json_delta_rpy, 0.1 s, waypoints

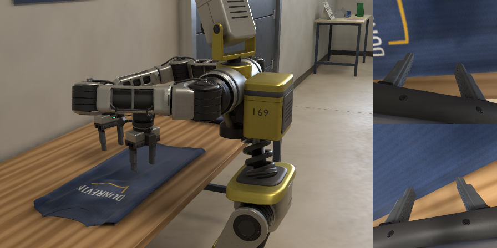R 535 -93 879, -5 1 -100, 31 95 -1, 70. L 336 38 880, 5 -1 -100, -31 -95 0, 70. Base. Camera -386 1328 1457, 38 -88 -29, -92 -40 -1

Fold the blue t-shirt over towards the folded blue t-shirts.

{"right": {"position": {"x": -0.1, "y": 12.5, "z": -3.7}, "rotation": {"roll": 0.0, "pitch": 0.2, "yaw": 3.0}}, "left": {"position": {"x": -6.5, "y": -12.5, "z": -3.7}, "rotation": {"roll": -0.1, "pitch": -0.3, "yaw": 3.4}}, "base": {"forward": -0.5, "left": -0.1, "turn_left": 0.0}}
